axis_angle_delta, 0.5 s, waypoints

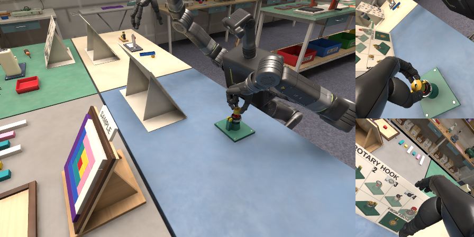R 578 -179 358, 0 0 -100, 100 0 0, 96, tips 15 -12 123, 21 106 124, 4 106 125, -13 107 122, -28 104 102. L 428 261 107, 1 1 -100, 2 100 1, 22, tips 15 -29 124, 24 -65 125, 6 -66 125, -10 -43 56, -22 -42 51. Base. Camera 963 714 568, -40 -69 -60, -86 52 -3

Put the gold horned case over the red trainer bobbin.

right position: 0.0 0.0 0.0; rotation: 0.81 0.58 0.01 0.1
left position: 0.1 -0.1 -0.7; rotation: -0.80 0.44 0.40 2.8; gripper: 0.7; thumb: 0.2 -1.8 -0.5; index: -0.1 1.0 -0.3; middle: 0.0 0.9 -0.3; ring: 0.0 0.0 0.0; little: 0.0 0.0 0.0
base: 0.0 0.0 0.0
